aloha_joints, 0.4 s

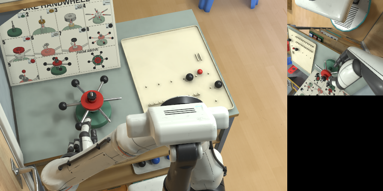R joints -75 8 131 -73 79 -82, 370 256 1031, 94 -32 -12, -18 -16 -97, 23, tips 21 35 176, 22 99 178, 9 61 105, -14 57 94, -31 56 85. Torso joints 540. Base. Camera -352 344 2333, 51 -19 -84, -30 -95 3
[-1.313, 0.145, 2.278, -1.277, 1.371, -1.439, 0.17, 0.021, 0.035, 0.176, 0.022, 0.099, 0.178, 0.009, 0.061, 0.105, -0.014, 0.057, 0.094, -0.031, 0.056, 0.085, 0.540, 0.000, 0.000, 0.000]

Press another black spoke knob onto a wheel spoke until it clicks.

[-1.152, -0.002, 2.369, -1.369, 1.409, -1.017, 0.17, 0.022, 0.035, 0.176, 0.022, 0.098, 0.178, 0.009, 0.061, 0.105, -0.014, 0.057, 0.094, -0.030, 0.056, 0.085, 0.540, 0.000, 0.000, 0.000]
